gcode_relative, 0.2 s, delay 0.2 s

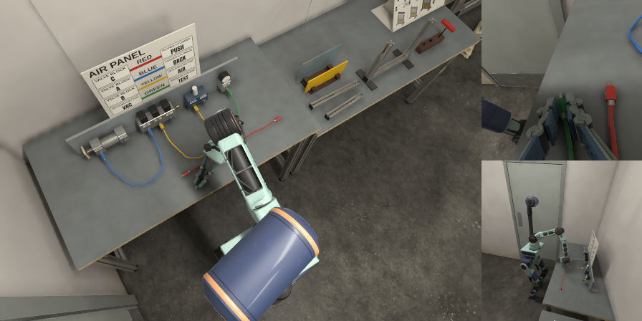R 399 91 22, -31 75 -58, 93 38 0, 14. Base. Camera -42 223 1376, 30 -23 -93, -52 -85 4

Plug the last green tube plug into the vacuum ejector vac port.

G91 G1 X1.9 Y-0.9 Z19.3 A-0.3 B0.3 C-3.1 S0.0
